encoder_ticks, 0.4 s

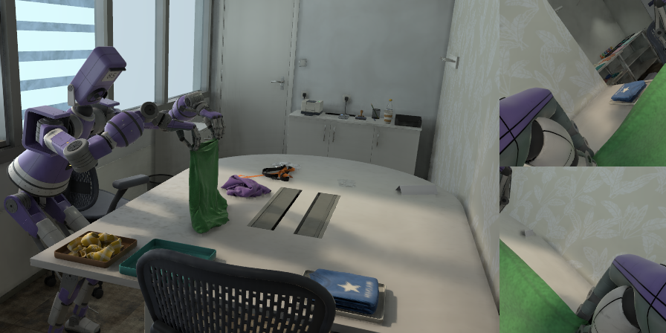R joints 113 37 -54 98 57 -66 27, 656 -79 341, 37 19 -91, 81 42 42, 0, tips 10 40 124, 19 51 126, 3 52 127, -13 47 122. L joints 113 49 -53 95 70 -60 15, 658 164 340, 37 -19 -91, -80 43 -41, 0, tips 16 -40 126, 19 -53 126, 5 -49 127, -12 -47 122. Torso joints 333. Base. Camera 1395 -1856 782, -27 93 -26, 96 29 6
3333,2473,1438,3157,2697,1303,2357,0,10,40,124,19,51,126,3,52,127,-13,47,122,3332,2600,1440,3130,2842,1369,2221,0,16,-40,126,19,-53,126,5,-49,127,-12,-47,122,333,0,0,2048

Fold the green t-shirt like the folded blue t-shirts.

3295,2530,1422,3287,2723,1252,2406,0,17,63,114,20,36,119,5,41,121,-12,48,122,3307,2676,1405,3254,2868,1352,2267,0,18,-70,114,19,-35,119,5,-40,122,-12,-47,122,330,0,0,2048
